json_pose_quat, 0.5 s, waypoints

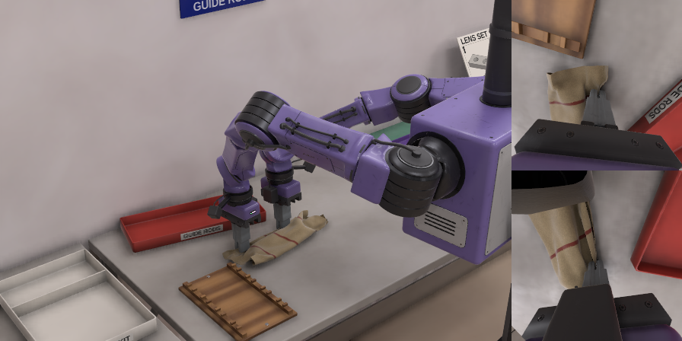R 557 41 816, -9 0 -100, 100 -3 -9, 2. L 563 177 815, -5 -1 -100, 100 -3 -5, 2. Base. Camera -566 1211 1815, 64 -61 -46, -70 -71 -2
{"right": {"position": [0.557, 0.041, 0.816], "rotation": [0.033, -0.716, -0.697, 0.031], "gripper": 0.002}, "left": {"position": [0.563, 0.177, 0.815], "rotation": [0.017, -0.717, -0.697, 0.022], "gripper": 0.002}, "base": [0.000, 0.000, 0.000]}

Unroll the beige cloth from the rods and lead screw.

{"right": {"position": [0.524, 0.033, 0.894], "rotation": [0.024, -0.735, -0.677, 0.022], "gripper": 0.004}, "left": {"position": [0.534, 0.171, 0.890], "rotation": [0.014, -0.736, -0.676, 0.014], "gripper": 0.004}}
